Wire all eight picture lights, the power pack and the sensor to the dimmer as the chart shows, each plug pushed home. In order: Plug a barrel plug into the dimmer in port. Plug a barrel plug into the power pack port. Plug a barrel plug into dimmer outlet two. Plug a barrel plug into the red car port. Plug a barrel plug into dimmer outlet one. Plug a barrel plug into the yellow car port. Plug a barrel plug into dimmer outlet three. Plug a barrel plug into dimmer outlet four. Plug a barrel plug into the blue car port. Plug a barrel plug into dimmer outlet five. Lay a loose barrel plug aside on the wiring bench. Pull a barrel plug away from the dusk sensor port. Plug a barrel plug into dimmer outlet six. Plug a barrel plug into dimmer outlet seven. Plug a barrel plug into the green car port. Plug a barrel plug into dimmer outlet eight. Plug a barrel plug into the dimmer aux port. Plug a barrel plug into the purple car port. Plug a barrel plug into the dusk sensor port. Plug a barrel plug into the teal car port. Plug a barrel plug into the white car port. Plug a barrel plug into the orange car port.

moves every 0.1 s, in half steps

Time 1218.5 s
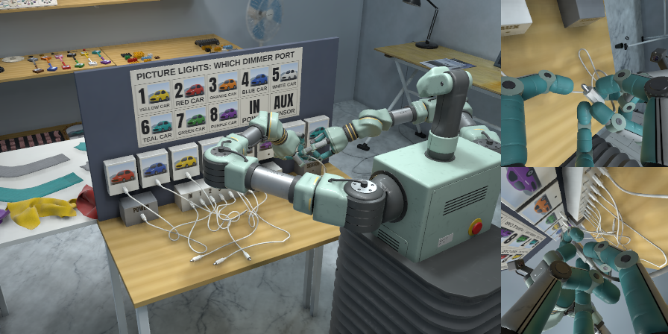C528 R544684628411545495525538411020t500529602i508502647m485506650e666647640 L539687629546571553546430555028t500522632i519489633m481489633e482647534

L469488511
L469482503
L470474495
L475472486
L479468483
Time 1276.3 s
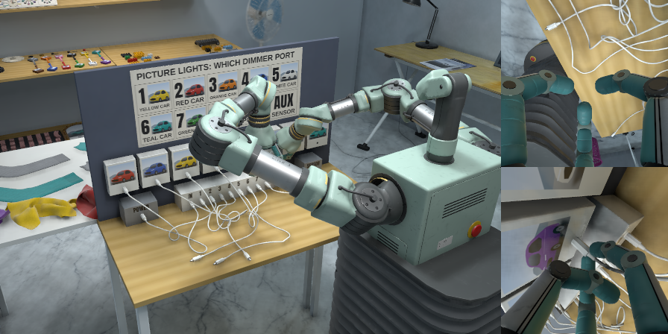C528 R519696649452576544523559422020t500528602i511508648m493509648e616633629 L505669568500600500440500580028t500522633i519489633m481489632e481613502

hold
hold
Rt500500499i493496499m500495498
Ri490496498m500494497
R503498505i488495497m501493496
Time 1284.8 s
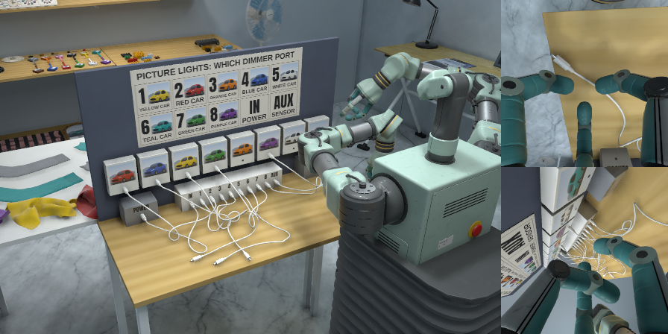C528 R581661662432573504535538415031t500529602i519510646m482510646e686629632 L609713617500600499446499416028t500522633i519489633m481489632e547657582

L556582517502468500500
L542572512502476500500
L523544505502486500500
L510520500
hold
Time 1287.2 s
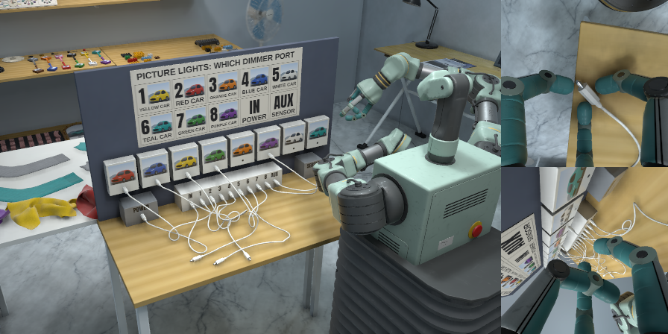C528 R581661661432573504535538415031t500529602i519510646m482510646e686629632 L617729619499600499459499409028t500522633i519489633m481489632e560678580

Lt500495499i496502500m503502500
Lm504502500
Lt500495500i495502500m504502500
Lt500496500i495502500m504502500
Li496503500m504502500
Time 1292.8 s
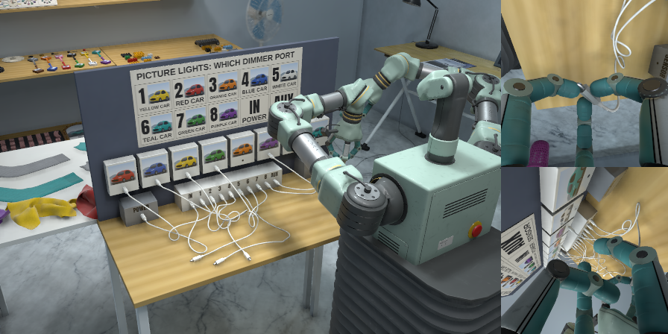C528 R581661661432573504535538415031t500529602i519510646m482510646e686629632 L573684618488599508421486560013t500516632i512493632m488493632e523631571

L476492505507538506500
L476492507507538506500
L477492509507538506500
L477494509507536506500
L478494507507536504500
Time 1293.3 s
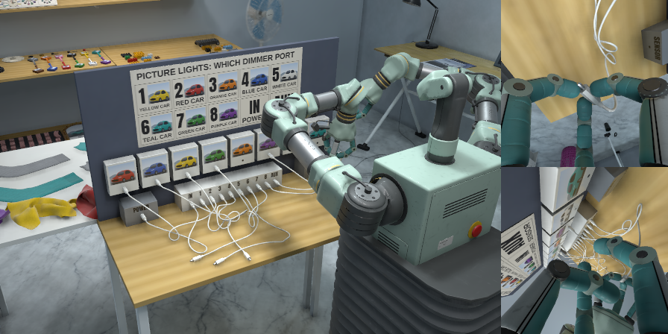C528 R581661661432573504535538415031t500529602i519510646m482510646e686629632 L568683620487598515441480578013t500516632i512493632m488493632e519628568

L480496506509538504500
L480496506509538504500
L480496506509538504500
L480496506510536502500
L482496506510536502500
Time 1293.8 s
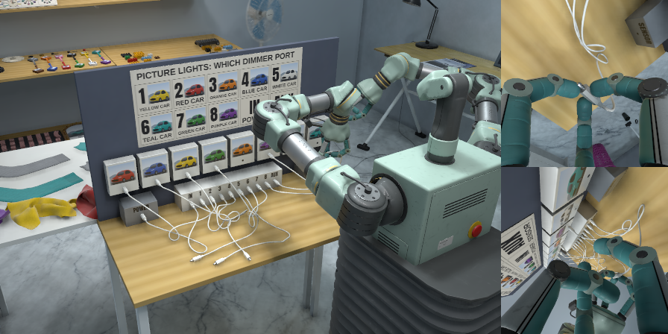C528 R581661661432573504535538415031t500529602i519510646m482510646e686629632 L563683622490596526469472591013t500516632i512493632m488493632e513628564

R499498496 L482498506512536503500
R497502487499500504500 L484498507512536503500
R493506478498502508500 L482498506512536501500e465526482
R490510465498502510500 L483498504513536499500
R487514458497500512500 L481500504515536499500
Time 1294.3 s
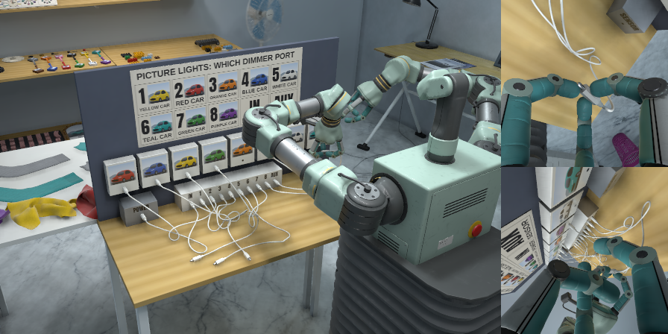C528 R580662659429570504533539414031t500528602i519510646m482510646e688631632 L560683625498593536496464593013t500516632i512493632m488493632e506632560

R486516454497500514500 L483500504516536500500
R486516454497500514500 L483500504516536500500
R488516454497502514500 L483500504515536497500
R488516454497502514500 L483500504515534495500
R486518454497502514500 L483502504516534493500
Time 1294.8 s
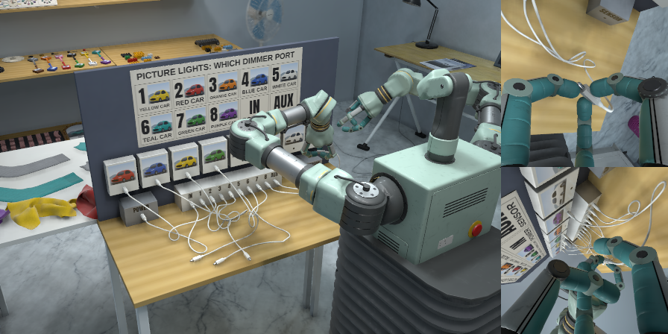C528 R577666649422563503529540413031t500529602i519510646m482510646e692636632 L556683627511588546521453586013t500516632i512493632m488493632e497638553

R486518454497502514500 L484500507516534493500
R488518454495502513500 L482502506516534493500
R488518454494500515500 L482502506516534491500
R488518454495500513500 L485504505516534491500
R488518454495502513500 L484504507517534490500
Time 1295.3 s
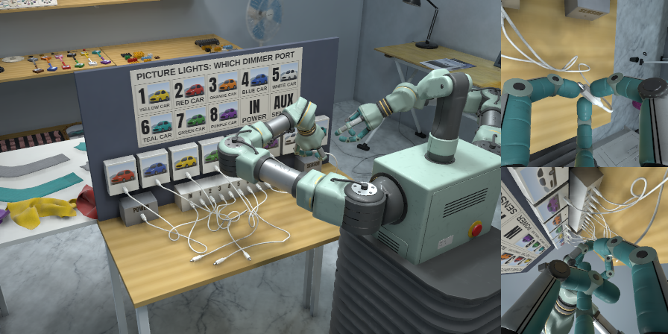C528 R574670639416554502523539411031t500529602i519510646m482510646e694641631 L553684629528581551539442571013t500516632i512493632m488493632e490647546

R486518454495502513500 L484504507517534490500
R486518454495502513500 L484504507517532488500
R487514460497502512500 L487504505513528489500
R491510467498502510500 L491504504510522490500
R495506478 L493502503506514493500
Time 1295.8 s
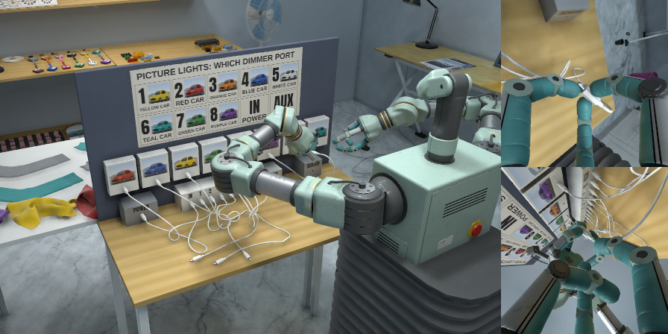C528 R572674630411546502518538409031t500528602i519510646m482510646e694646632 L550685631547572551549431553013t500516632i512493632m488493632e487656542

hold
hold
Li500502500m501502498
hold
hold
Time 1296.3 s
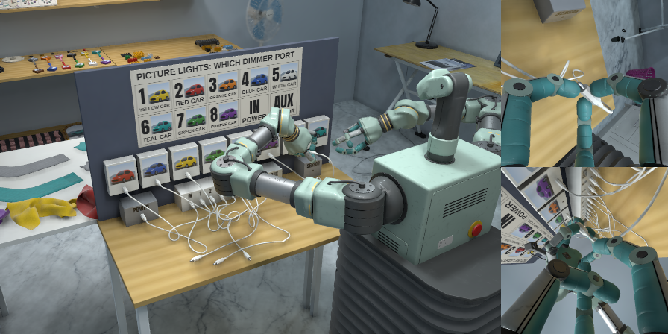C528 R571675629411545502518538409031t500529602i519510646m482510646e694647632 L550686631549571550549430551013t500516632i512493632m488493631e487657541

hold
L501498496
L503498497
hold
hold
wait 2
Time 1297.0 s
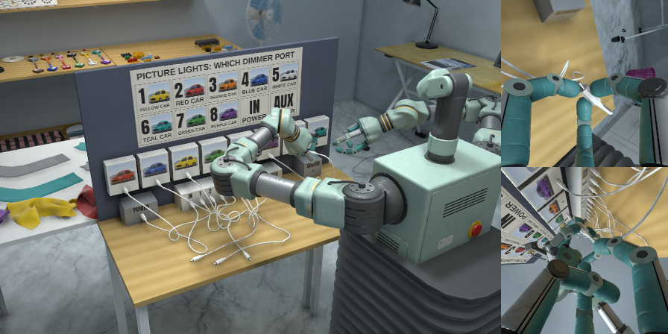C528 R571675629411545502518538409031t500529602i519510646m482510646e694647632 L550686631549571550549430551013t500516632i512493632m488493631e487657541

R491502496e488496506
R481508495500498500500
R468514497501498502500 Lm500502500
R460516497
R455518498
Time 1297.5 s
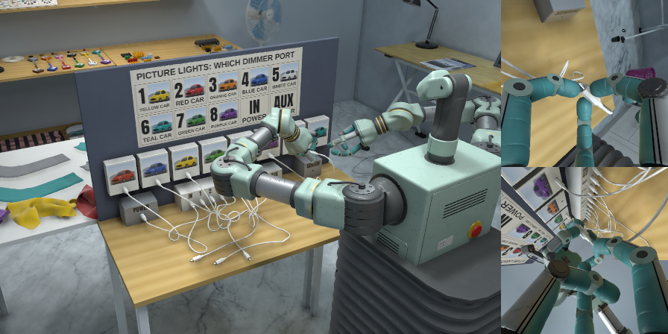C528 R567677629410545501518538409031t500529602i519510646m482510646e689648634 L550686631549571550549430551013t500516632i512493632m488493631e487657541

R455518500502498500500
R454518502
R457516500
R463514502
R470510503
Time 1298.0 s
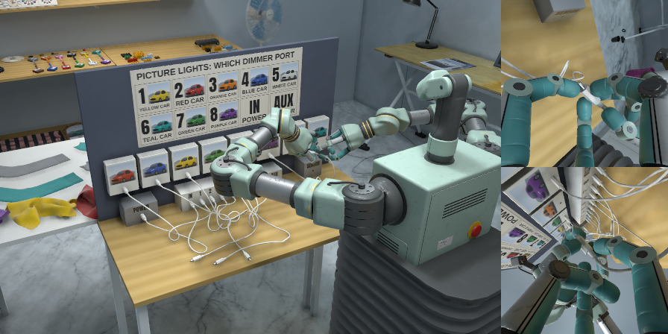C528 R557681630410544500519539410031t500529602i519510646m482510646e679652637 L550686631549571550549430551013t500516632i512493632m488493632e487657541

R481504502
hold
R499498498
hold
hold
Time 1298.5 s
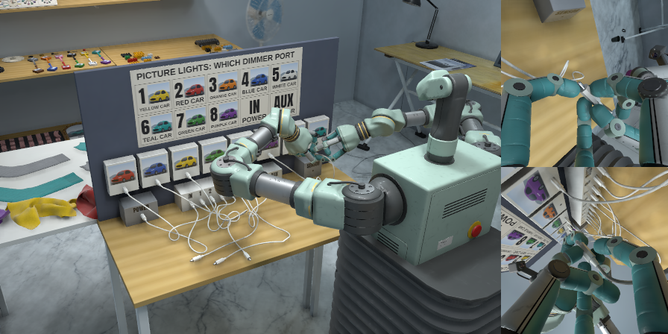C528 R554682630410544500519539410031t500528602i519510646m482510646e677653638 L550686631549571550549430551013t500516632i512493632m488493632e487657541

hold
Ri495498501m505497501
hold
hold
Ri495497500m505497500
Ri495497500m505497500
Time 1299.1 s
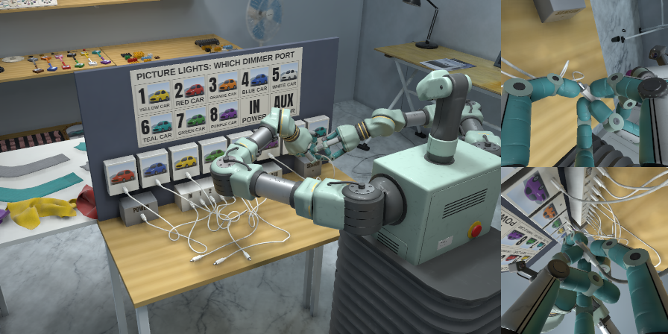C528 R554682630410544500519539410025t500529602i514508647m486508648e677653638 L550686631549571550549430551013t500516632i512493632m488493632e487657541

Ri495497500
Ri495497500m505498500
Ri494498499m506498499
Ri493498498
Ri491497496 Li498502499m500503499
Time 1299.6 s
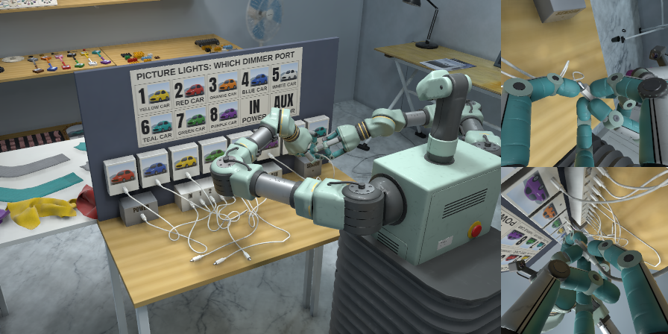C528 R554682630410544500519539410022t500529602i512506649m487507650e677653638 L550686631549571550549430551013t500516632i513493633m488493632e487657541

Ri489497495m506498498 Lt500496498m501503499
Ri488497494 Li497503498m502504498
hold
hold
L501498496t500497499i498502499m501503499
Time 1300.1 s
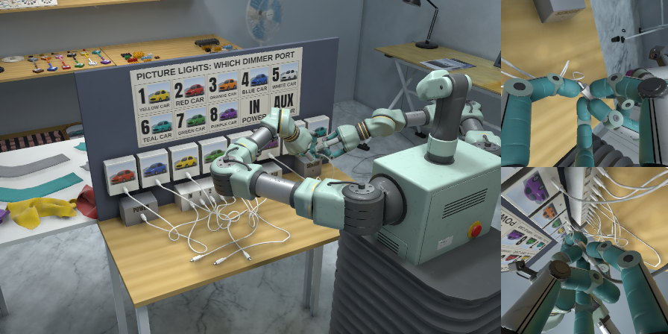C528 R554682630410544500519539410021t500529602i510505648m486506650e677653638 L550686631549571550549430551013t500515632i512493633m489493631e487657541

Lt500499500i499501500m500501500
Lt500501500i501500500m499500500
Lt500502500i502499500m498499500
Lt500504500i503498500m496498500
Lt500504499i504498499m495498500
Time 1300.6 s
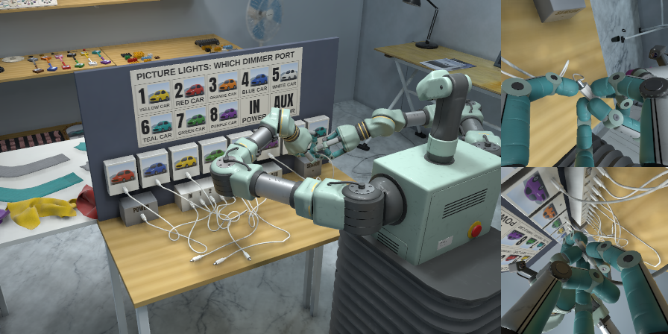C528 R554682630410544500519539410021t500528602i510505648m486506650e677653638 L550686631549571550549430551016t500517632i514492633m488492632e487657541

Lt500506500i505497499m494497500
Lt500503500
Lm497498501
hold
hold
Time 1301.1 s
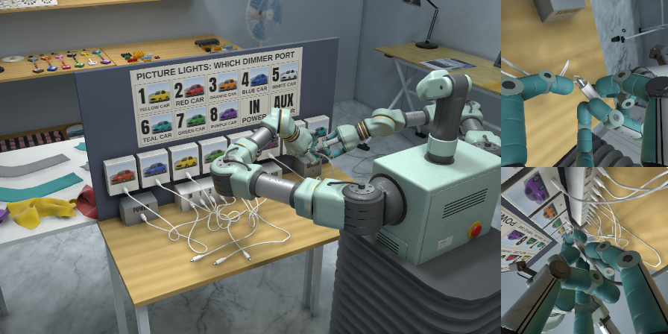C528 R554682630410544501519539410020t500529602i509504647m485506650e677653638 L550686631549571550549430551028t500522632i519489632m481489632e487657541

hold
L495496503
L488498509
L480496516
L472494516
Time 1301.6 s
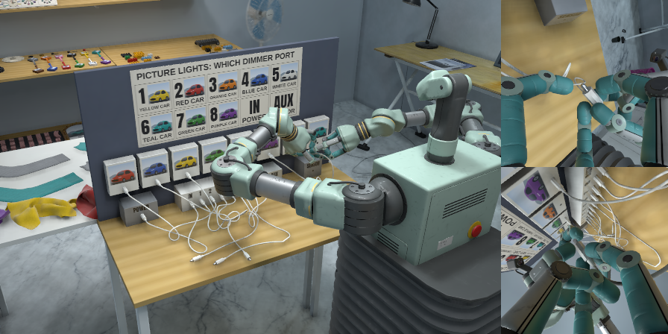C528 R554682630410544501519539410020t500529602i509504647m485506650e677653638 L548686633549571550549430551028t500522632i519489632m481489632e487657542

L469488511
L468482505
L472476496
L474472490501500502500
L477470484
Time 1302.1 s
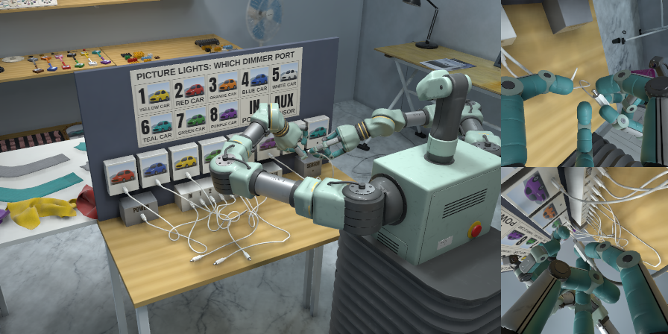C528 R554682630410544501519539410020t500529602i509504647m485506650e677653638 L542682634549571550549430551028t500522632i519489632m481489632e486655540

L480468481
L484472482
L487476485
L494484490
hold
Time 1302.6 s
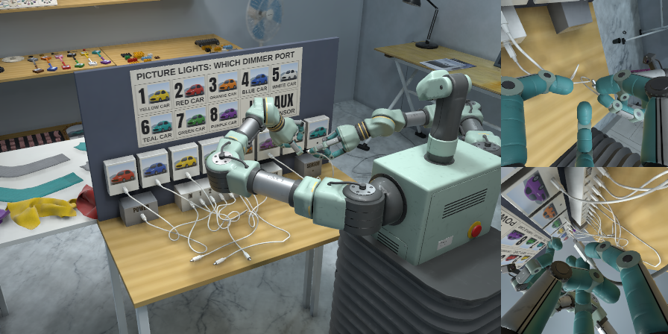C528 R554682630410544501519539410020t500529602i509504647m485506650e677653638 L538677631549571551550430551028t500522632i519489632m481489632e484652537

hold
hold
L495490485495494503500
L488484471492486508500
L479476456487476511500
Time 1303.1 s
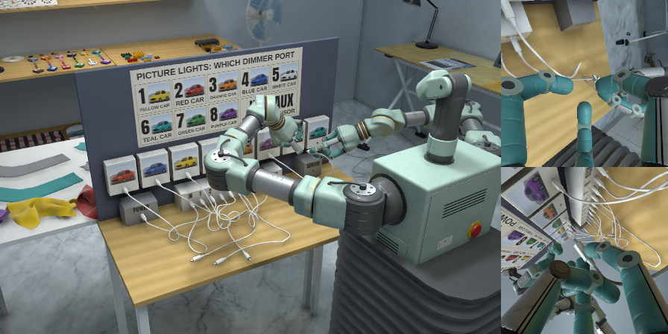C528 R554682630410544500519539410020t500529602i509504647m485506650e677653638 L536675628544574551549433556028t500522632i519489632m481489632e484650536

L473472447482470514500
R506500501505502497500e496490501 L469472439480466514500
R511504507510504492500 L467474437478466515500
R515506514515508487500 L465480437478464513500
R516508518519508482500 L465482437477464511500
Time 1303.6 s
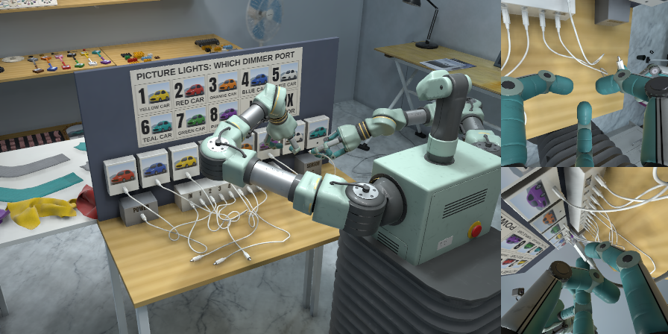C528 R556684632413549506518544412020t500529602i509504647m485506650e677651638 L529671614523585547537448577028t500522632i519489632m481489632e481638529

R518512521521510480500 L462486436477464509500
R518514521521510480500 L460486435477466509500
R518516521521510480500 L460488433477464509500
R517516522521508478500 L460490431476464507500
R515518522521508478500e477472503 L459494431476464505500
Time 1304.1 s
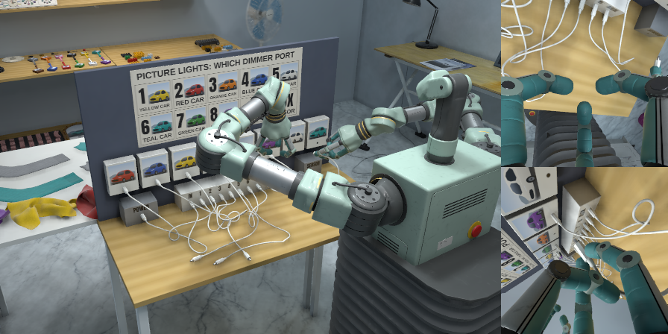C528 R560688638422560521520555419020t500529602i508504647m485506650e675646638 L519669599506594535516465592028t500522632i519489632m481489632e480629521

R515520524521508478500 L455496430477464503500
R513520524521510478500 L453496430479464501500
R513522524519510478500 L451498429479462501500
R511522523519510478500 L451502427478462499500
R511524525519508478500 L450508425478462499500
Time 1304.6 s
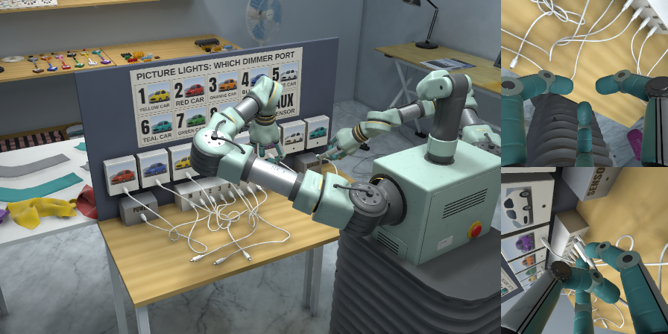C528 R563694645435567536525563427020t500529602i508504647m485506650e670641639 L508669583498598519488481597028t500522632i519489632m481489632e478625511

R508526527519508478500 L448514422480462497500
R508528527519508478500 L446520422480464497500
R508530527519508478500e452484501 L443522419481462495500
R506532528519508478500 L442522421483462494500
R505532530519510478500 L449522429485466494500
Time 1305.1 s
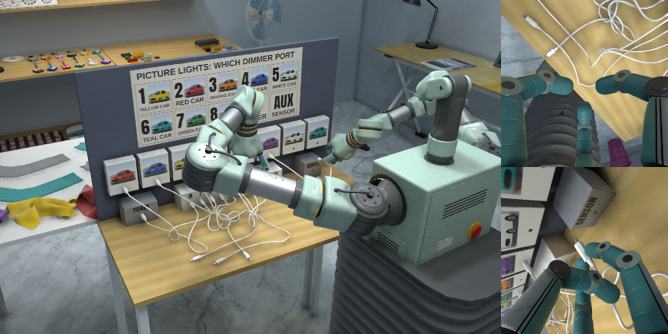C528 R565701652450570550532569435020t500529602i508504647m485506650e661638639 L495674565498600504459496591028t500522632i519489632m481489632e476628498

R506534528518508477500 L460518442489474495500
R505530524515508479500 L478510464492484498500
R504526519512506482500
R503514513509504490500 L501498496
hold
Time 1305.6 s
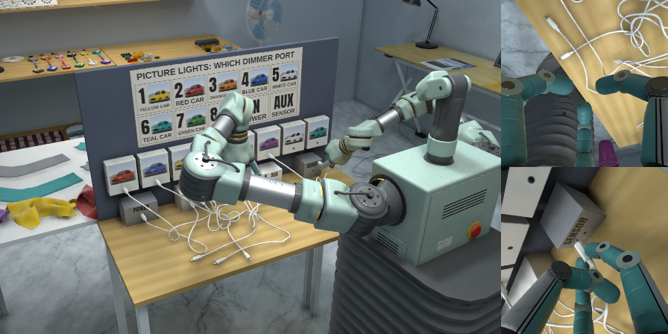C528 R566707657462571559539571441020t500529602i508504647m485506650e651637639 L490677559500600499450500587028t500522632i519489632m481489632e475630491

R504500501
hold
hold
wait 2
L504496501
R504498499
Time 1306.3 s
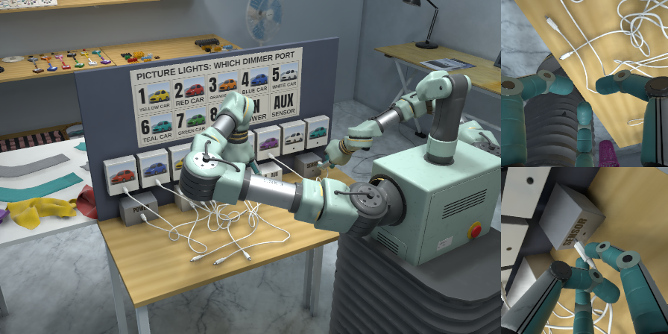C528 R566707657462571559539571441020t500528602i508504647m485506650e650637639 L491677559499600499450500587028t500522632i519489632m481489632e475630491

hold
hold
hold
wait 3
R502502500
R502508500
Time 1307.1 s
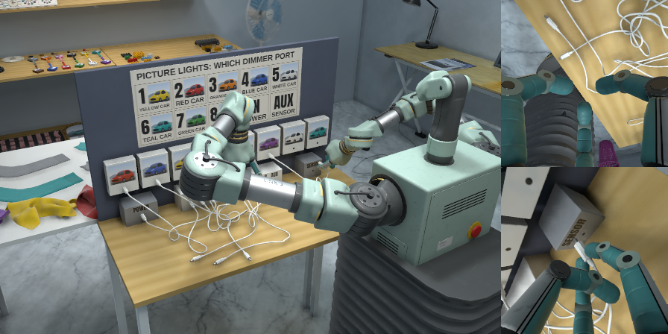C528 R566708657462571559539571441020t500529602i508504647m485506650e651637639 L491676559499600499450500587028t500522632i519489632m481489632e475630492

R500518502502498500500
R500522502
R500526502e487508501
R500524502e482494498
R498524501e472480496
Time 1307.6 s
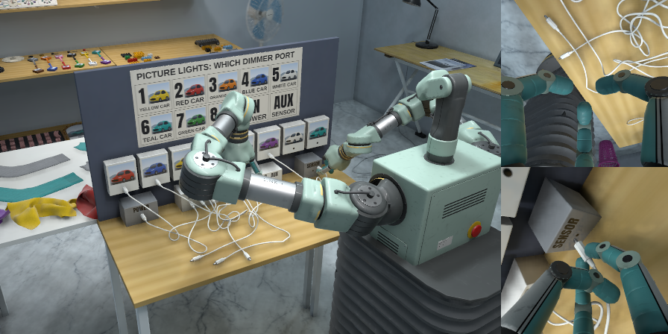C528 R565713658461570560539571442020t500529602i508504647m485506650e649639639 L491676559499600499450500587028t500522632i519489632m481489632e475630492

R498524501e466478494
R496518501e465474492
R498516500e469480493
R500510500
hold
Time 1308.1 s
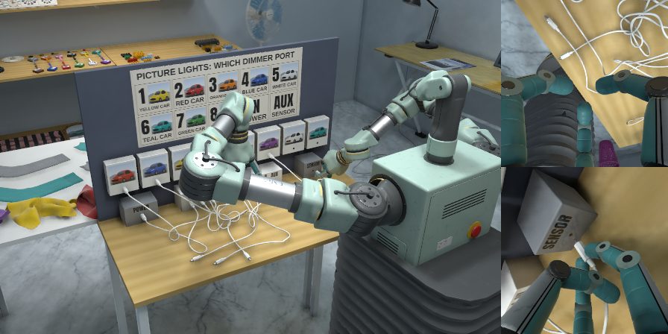C528 R564718658461570560539571442020t500529602i508504647m485506650e642635638 L491676559499600499450500587028t500522632i519489632m481489632e475630492

hold
hold
hold
hold
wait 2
R500498500500498502500e494496499
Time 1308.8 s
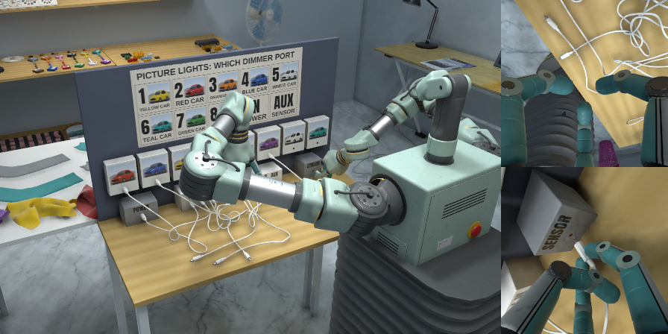C528 R564718658461570560539571442020t500529602i508504647m485506650e642635638 L491676559499600499450500587028t500522632i519489632m481489632e475630492

R497500503501498502500
R495500505e482490496
R497502505502498500500e481490494
hold
hold
